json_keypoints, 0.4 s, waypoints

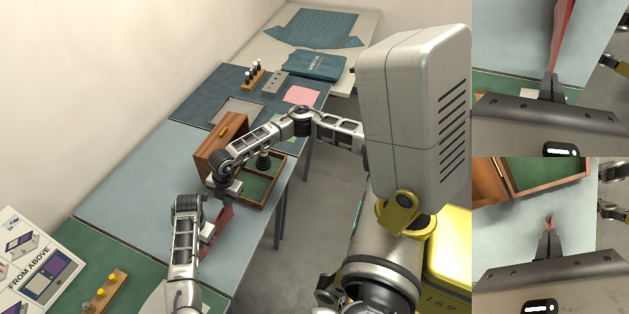R 487 -52 104, 1 0 -100, -100 0 -1, 3. L 488 113 104, 2 0 -100, -100 0 -2, 2. Base. Camera 159 388 910, 36 -58 -73, -88 -47 -6
{"right": {"points": [485.6, -51.8, 223.9, 498.2, -52.1, 104.0, 475.7, -52.1, 103.7]}, "left": {"points": [485.8, 113.6, 224.0, 476.9, 113.3, 103.8, 499.1, 113.4, 104.2]}, "base": [0.0, 0.0, 0.000]}

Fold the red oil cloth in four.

{"right": {"points": [457.8, -53.8, 206.6, 480.2, -53.6, 88.3, 459.4, -53.7, 86.2]}, "left": {"points": [458.1, 112.9, 206.4, 460.3, 113.3, 86.0, 480.2, 113.4, 88.1]}}
